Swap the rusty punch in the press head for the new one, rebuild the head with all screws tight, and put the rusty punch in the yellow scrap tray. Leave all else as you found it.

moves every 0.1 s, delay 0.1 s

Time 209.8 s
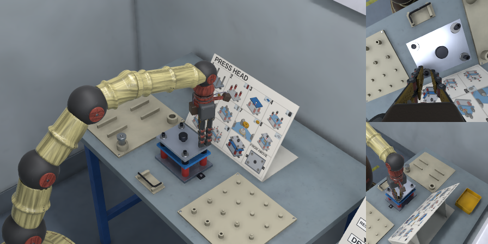C541 R512833621500600500467500594021e430746558

R499498499
hold
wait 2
R499498500500524500500
R500498500500549500500
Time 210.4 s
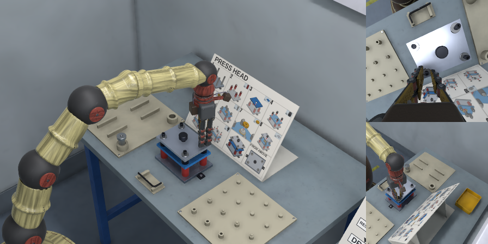C541 R512833621500600500471500596021e430746558

R500498499500558500500
R499498499500558500500
R499498499500558500500
R499498499499558500500
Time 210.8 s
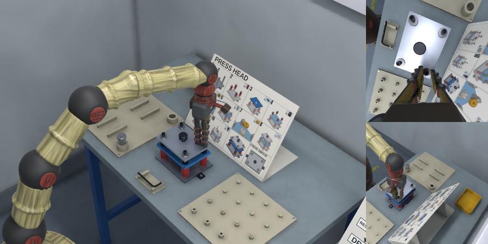C541 R513833621500600500553500585021e430746558

R499499499499558500500
R499499499500558499500
R499498499500558499500
R499497499500558500500
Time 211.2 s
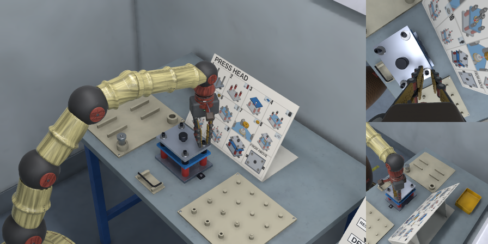C541 R513833620500600500599500514021e430746558

R499498499500558500500
R499499499500558500500
R498499499500558500500
R498498499500558500500
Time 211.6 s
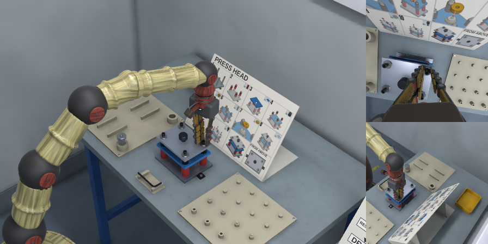C541 R513833620500600500574500433021e430746558

R499498499500558500500
R499498500500558500500
R499499500500558500500
R498498500500558500500
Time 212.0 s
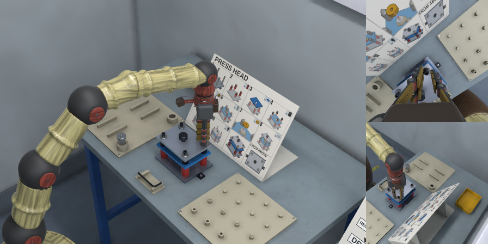C541 R513833620500600500496500400021e430746558

R498498499500558500500
R498498499500558500500
R499499499500558500500
R499499500500558500500
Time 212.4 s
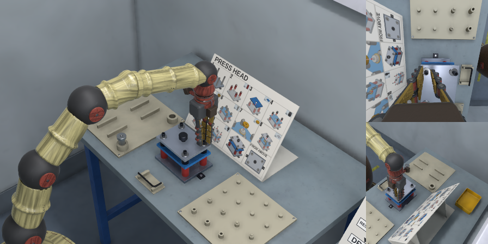C541 R512833620500600500421500439021e430746558

R499498500499558500500
R499498500499558500487
R499498500500558499500
R499498500500554499500
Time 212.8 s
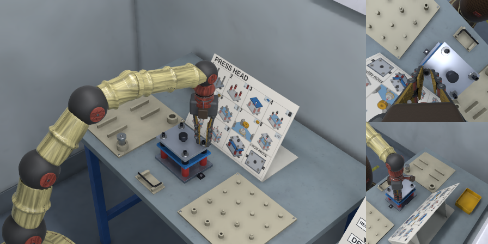C541 R513833620499600500402499521021e430746558

R499498499500534500500
R499499499500512500500
R499499500500502500500
R498498500500500500496
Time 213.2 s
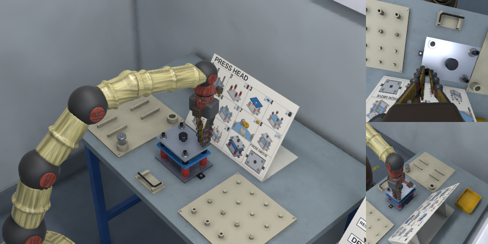C541 R513833620500600500419500559011e430746558

hold
R499498499500500500497
R499498499500500500497
hold
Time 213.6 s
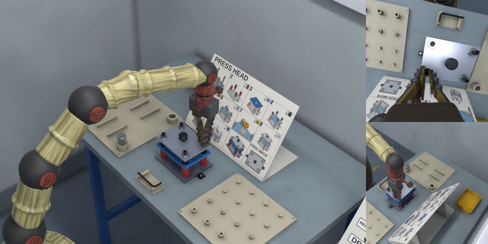C541 R513833621500600500419500559009e430746558

hold
R498499499500476500500
R498499499500451500500
R498499499500442500500
